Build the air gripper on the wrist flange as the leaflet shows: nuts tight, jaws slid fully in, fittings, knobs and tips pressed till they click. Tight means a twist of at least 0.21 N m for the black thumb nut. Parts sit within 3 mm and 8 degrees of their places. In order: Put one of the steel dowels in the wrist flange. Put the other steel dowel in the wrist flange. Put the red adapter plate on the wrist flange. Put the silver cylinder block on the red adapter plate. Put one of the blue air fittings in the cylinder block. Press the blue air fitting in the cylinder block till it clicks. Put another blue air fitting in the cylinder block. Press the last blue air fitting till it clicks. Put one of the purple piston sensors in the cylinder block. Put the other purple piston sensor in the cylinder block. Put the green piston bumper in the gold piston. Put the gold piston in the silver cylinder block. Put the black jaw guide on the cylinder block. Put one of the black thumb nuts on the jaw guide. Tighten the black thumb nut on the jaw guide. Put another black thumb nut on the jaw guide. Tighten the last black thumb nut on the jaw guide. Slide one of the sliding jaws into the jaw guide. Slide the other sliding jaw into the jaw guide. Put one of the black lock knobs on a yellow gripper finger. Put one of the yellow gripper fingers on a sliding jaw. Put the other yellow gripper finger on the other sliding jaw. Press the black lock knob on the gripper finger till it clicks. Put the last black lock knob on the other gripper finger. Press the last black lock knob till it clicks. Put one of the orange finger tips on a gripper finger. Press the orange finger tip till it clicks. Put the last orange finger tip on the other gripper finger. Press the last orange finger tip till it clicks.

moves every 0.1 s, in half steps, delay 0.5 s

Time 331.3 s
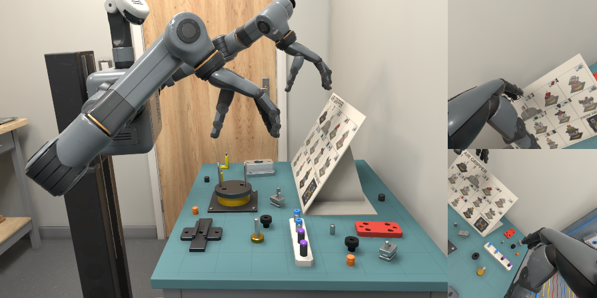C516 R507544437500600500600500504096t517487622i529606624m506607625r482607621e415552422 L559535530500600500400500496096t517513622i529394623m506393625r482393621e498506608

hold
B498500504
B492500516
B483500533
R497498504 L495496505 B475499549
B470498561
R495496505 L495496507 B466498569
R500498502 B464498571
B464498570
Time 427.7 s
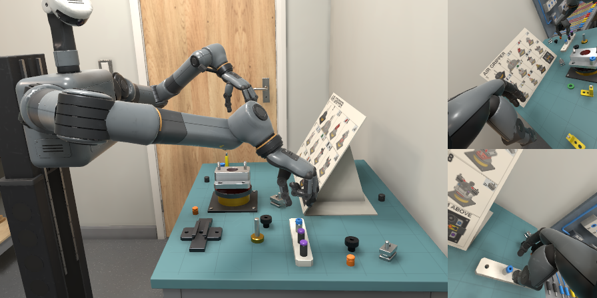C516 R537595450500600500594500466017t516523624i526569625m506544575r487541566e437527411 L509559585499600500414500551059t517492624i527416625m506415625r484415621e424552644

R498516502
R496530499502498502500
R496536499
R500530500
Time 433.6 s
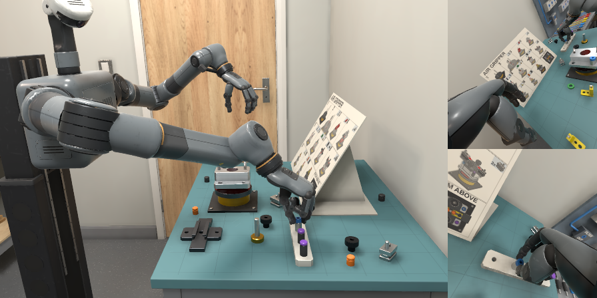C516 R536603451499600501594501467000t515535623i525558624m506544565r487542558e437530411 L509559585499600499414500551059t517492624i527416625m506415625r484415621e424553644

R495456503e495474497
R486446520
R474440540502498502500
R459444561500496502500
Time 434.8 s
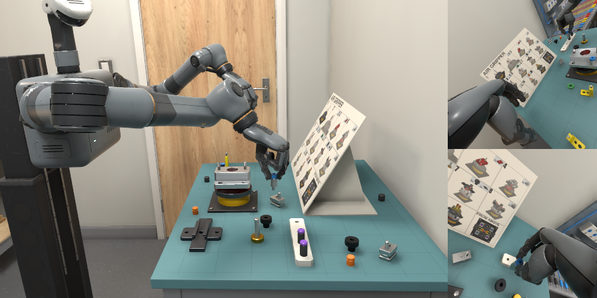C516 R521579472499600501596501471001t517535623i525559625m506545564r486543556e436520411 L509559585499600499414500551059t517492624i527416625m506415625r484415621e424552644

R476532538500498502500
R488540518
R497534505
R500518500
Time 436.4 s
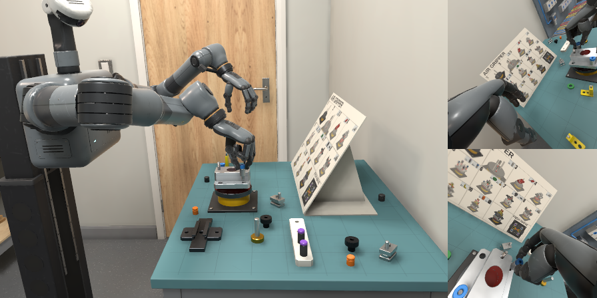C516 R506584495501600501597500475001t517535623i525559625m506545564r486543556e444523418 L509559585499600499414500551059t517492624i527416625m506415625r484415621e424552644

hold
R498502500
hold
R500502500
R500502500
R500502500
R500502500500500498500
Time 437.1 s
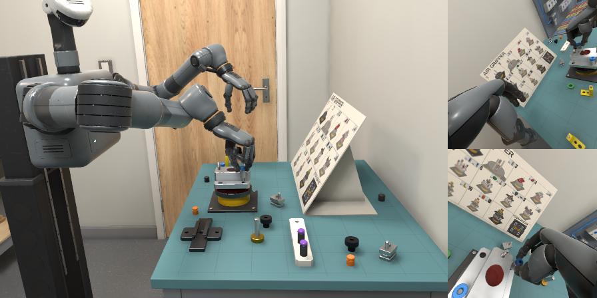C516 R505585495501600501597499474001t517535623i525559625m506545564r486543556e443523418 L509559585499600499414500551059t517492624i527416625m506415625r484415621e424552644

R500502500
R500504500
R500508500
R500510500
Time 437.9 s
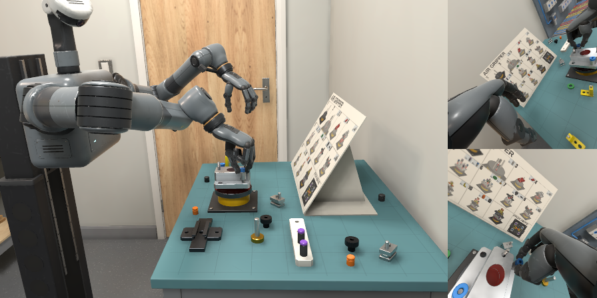C516 R505586495502600501597499475001t517535623i525559625m506545564r486543556e444524418 L509559585499600499414500551059t517492624i527416625m506415625r484415621e424552644

hold
Rt503510497i499490496
Rt501500500i500499500
Rt500499500i500501500
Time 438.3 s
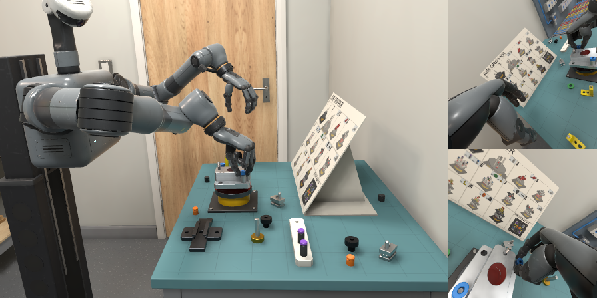C516 R505588495502600501597498475000t516535623i525559625m506545564r486543556e444525417 L509559585499600499414500551059t517492624i527416625m506415625r484415621e424552644

R500502500t500498500i500501500
Rt500498500i500501500
Rt500497500i500502500
Rt501495500i501504500m500499504r500498504
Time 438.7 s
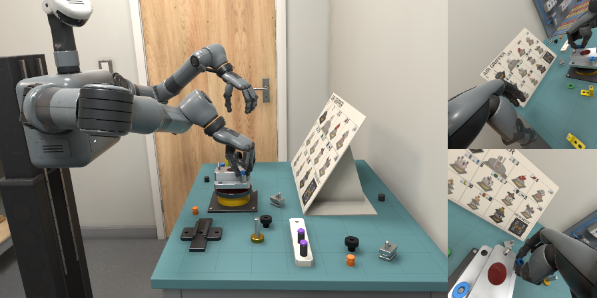C516 R505588495502600501597498474001t516535623i525560625m506545564r486543556e444525417 L509559585499600499414500551059t517492624i527416625m506415625r484415621e424552644

Ri500504500m500500506r500499505
Ri500502500m500500506r500499505
Rm500500506r500499506
R500496500m500499505e501490504
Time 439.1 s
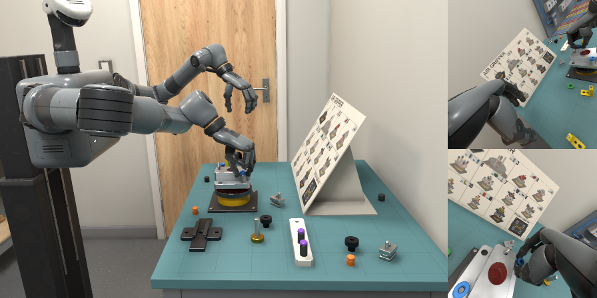C516 R505588495502600501597499475005t516532623i525562625m506545564r486543556e444525418 L509559585499600499414500551059t517492624i527416625m506415625r484415621e424552644

R500488500r500499504
R500478500m500500502
R500472500
R498478500r500500501
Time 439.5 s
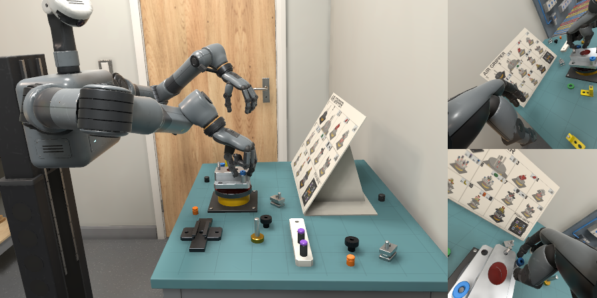C516 R505588495502600501597499475010t516528623i525565625m506544571r487541562e444525418 L509559585499600499414500551059t517492624i527416625m506415625r484415621e424552644

hold
R500498500
hold
hold
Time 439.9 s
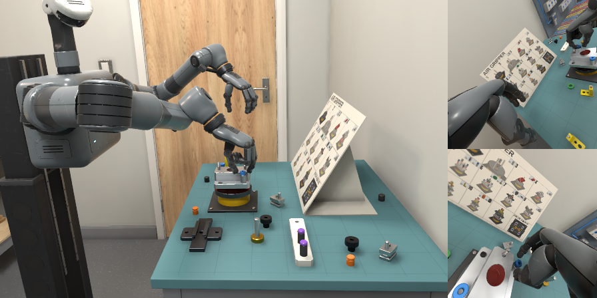C516 R506584495502600501597499474010t516528623i525565625m506544574r487540566e443522418 L509559585499600499414500551059t517492624i527416625m506415625r484415621e424552644

Rt500504501i499495500
hold
Rt500504500i499494500
Rt500506500i499494500
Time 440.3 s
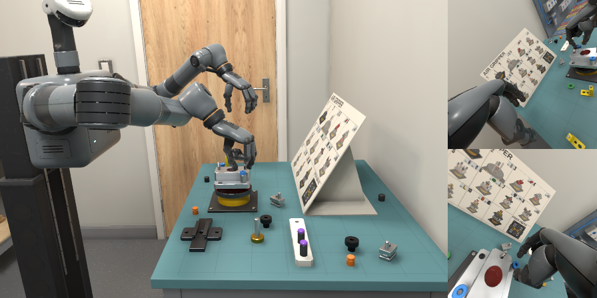C516 R506583495502600501597499474010t516528623i525565625m506544575r487540567e443522417 L509559585499600499414500551059t517492624i527416625m506415625r484415621e424552644

Rt500506500i499494500
Rt500505500i499494500
Rt500506500i499494500
Rt500506499
Rt501504499i500495498
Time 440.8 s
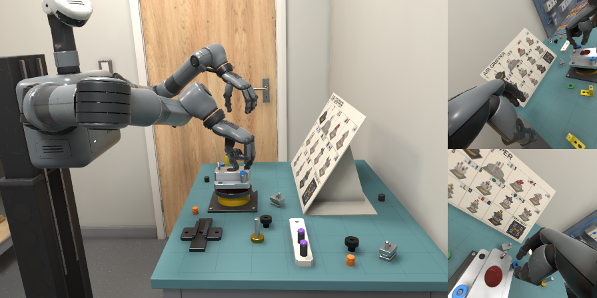C516 R506583495502600501597499474003t516532624i525559625m506544575r487540567e443522417 L509559585499600499414500551059t517492624i527416625m506415625r484415621e424552644

R502500498t501506498i500494498m500500499r500500499
R502502498t501504499i500497499m500500498r500500498
R502506500
R500510500r500500498
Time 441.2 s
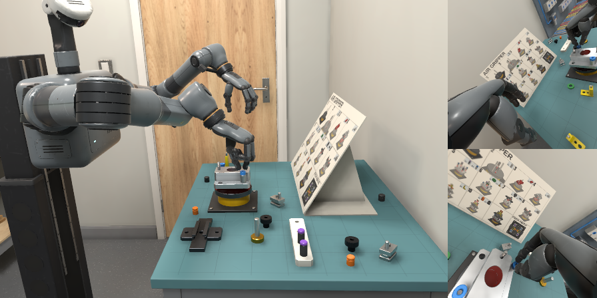C516 R506583495502600501597499474000t516539624i524553626m506544575r487540567e443522417 L509559585499600499414500551059t517492624i527416625m506415625r484415621e424552644

R500512500r500500499
R500512500t501504499
R498516500t501509497i499493497m500500499r500500499
R498520498t502509497i500492497m500500497r500500498
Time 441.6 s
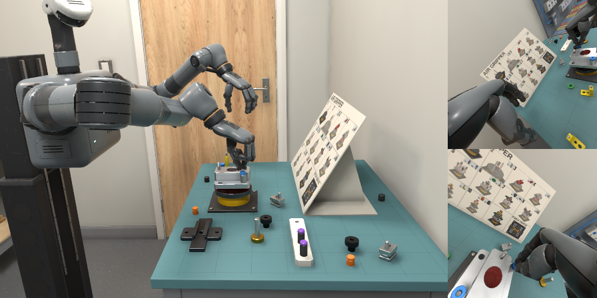C516 R506583495502600501597499475000t516539624i524549625m506544573r487540565e443522418 L509559585499600499414500551059t517492624i527416625m506415625r484415621e424552644

R500524498t502510497i499491496r500500497
R500528498i499490496m500500497
R500534498t503511497i499490496m500500497r500501497
R500536498t503512496i499489495m500500497
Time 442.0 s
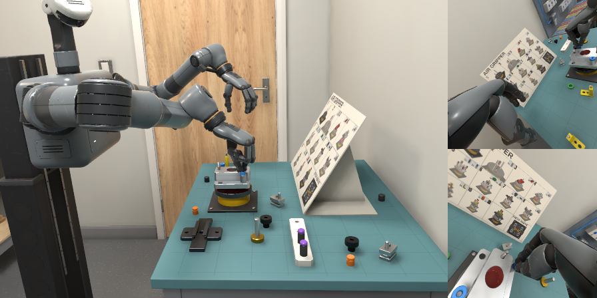C516 R506585495502600502597498475000t516539624i524550625m506544573r487540564e443523418 L509559585500600499414500551059t517492624i527416625m506415625r484415621e424552644

R498540498t504513496i499488495m500500497r500501498
R498546498i499486494m500500497r500501498
R506504499500500500500r500501498
Rt504512496m500501498r500501498
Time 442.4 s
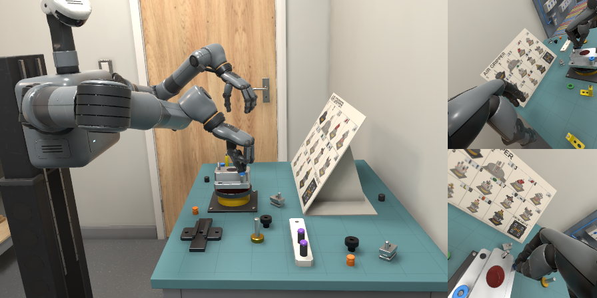C516 R506585495503600502597497475000t515541623i524548624m506544569r487541561e444524418 L508558585500600499414500551059t517492624i527416625m506415625r484415621e424552644

hold
hold
Ri499489495
hold
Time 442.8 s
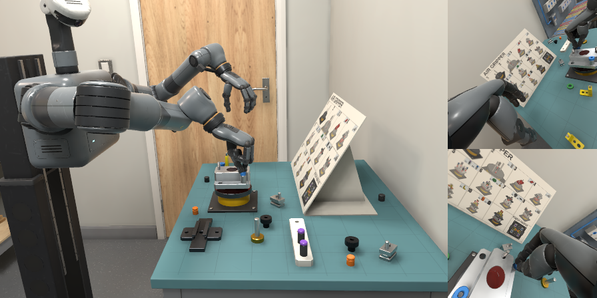C516 R506585496504600502597496475000t514543623i524550625m506544565r487542558e444524418 L508558585500600499414500551059t517492624i527416625m506415625r484415621e424552644

hold
R502504498
R502498498
R502492498
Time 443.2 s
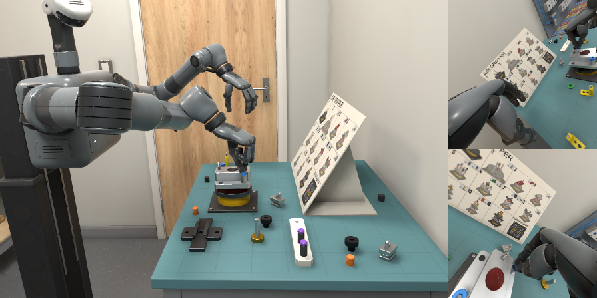C516 R507585496504600502597496475000t514541623i523547624m506545564r486543557e444524418 L509559585500600499414500551059t517492624i527416625m506415625r484415621e424552644

R500484498500500500500
R500484498
Rt503501500i500504501m500499504r500499503
Rm500499507r500498506
Ri500503501m500499508r500498507
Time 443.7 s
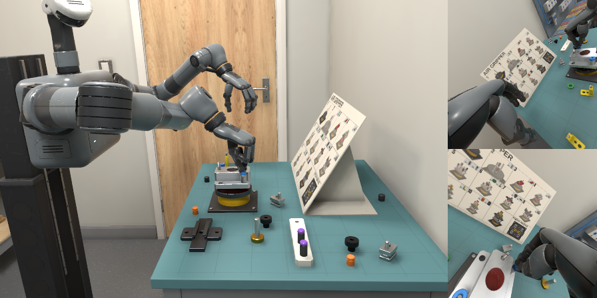C516 R507585496504600502597497475000t513541623i523546623m506545564r486543557e444524418 L509559585499600499414500551059t517492624i527416625m506415625r484415621e424552644

R500498500t502505499i500497499m500500504r500499504
R500488500t502502499i500499499m500500502
R500474498t502492500i501508501m500500502r500500502
R508468481t501484500i501517500m500500503r500500503
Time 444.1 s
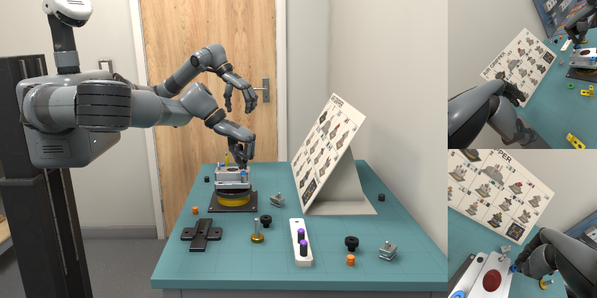C516 R507582495504600502597497475000t514541623i524549624m506544566r487542558e443523417 L509559585499600499414500551059t517492624i527416625m506415625r484415621e424552644

R518472459500502502500t501483500i501517500e477478481
R529488435t500489500
R539506418500504502500
R542518411500504502500
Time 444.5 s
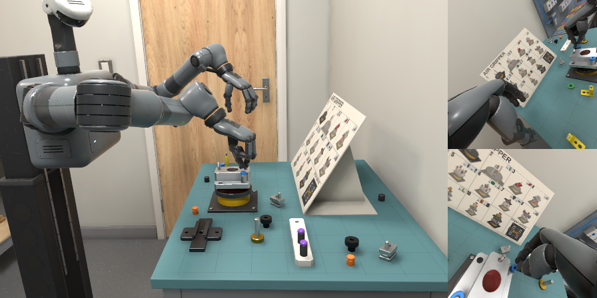C516 R507581495504600502597497475000t515541623i524551625m506544572r487541564e443522417 L509559585499600499414500551059t517492624i527416625m506415625r484415621e424552644

R545520409500504502500
R543518409500504502500
R543518409499504504500e478498485
R543520409500504502500e485500491
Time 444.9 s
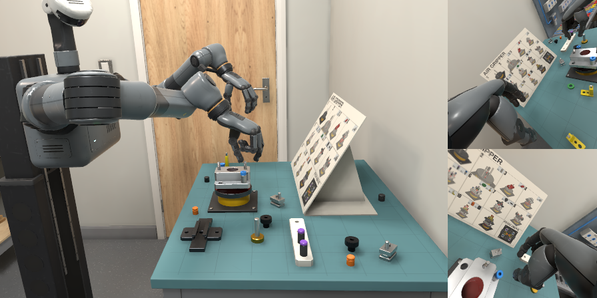C516 R512577485503600501596497474015t516524623i525569625m506544575r487541567e437519412 L509559585499600499414500551059t517492624i527416625m506415625r484415621e424552644

R545520409500504502500e487504491
R540524410500504502500e493508495
R539526418500504500500e498510498
R531536435500504500500 L500500500
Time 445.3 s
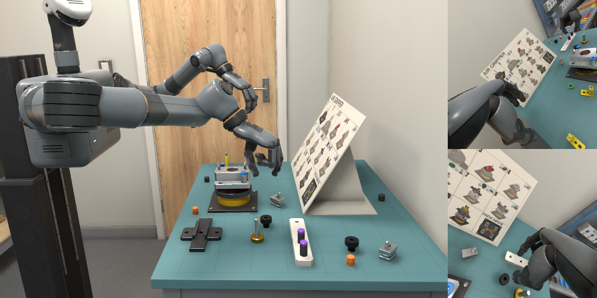C516 R521581466501600501596499471016t516523623i526569625m506544575r487541567e431520408 L509559585499600499414500551059t517492624i527416625m506415625r484415621e424552644

R521546455
R511546476
R506540491
R502524500
